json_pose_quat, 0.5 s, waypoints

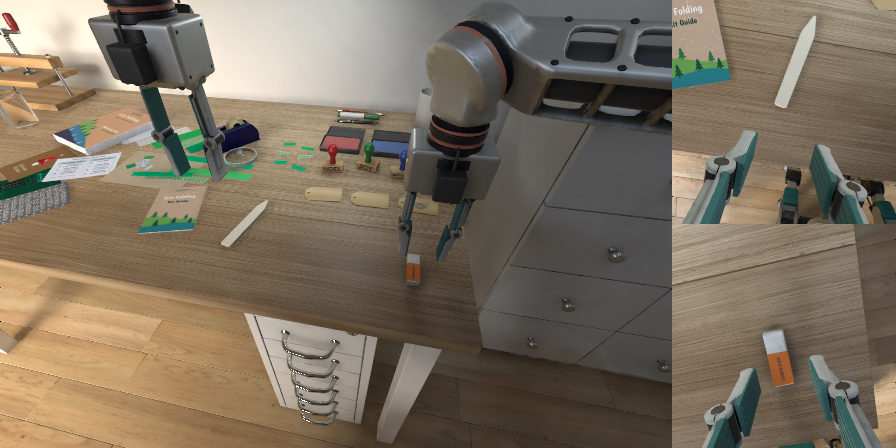R 636 -56 68, 0 0 -100, 0 -100 0, 46. L 624 287 182, -1 0 -100, -5 -100 0, 51. Camera 290 16 415, 72 14 -68, 19 -98 0
{"right": {"position": [0.636, -0.056, 0.068], "rotation": [0.001, -1.000, 0.001, -0.001], "gripper": 0.046}, "left": {"position": [0.624, 0.287, 0.182], "rotation": [0.001, -1.000, 0.027, 0.003], "gripper": 0.051}}

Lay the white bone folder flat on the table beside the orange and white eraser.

{"right": {"position": [0.601, -0.119, 0.115], "rotation": [0.000, -1.000, 0.002, 0.001]}, "left": {"position": [0.680, 0.284, 0.069], "rotation": [-0.001, -0.996, 0.093, -0.001], "gripper": 0.046}}
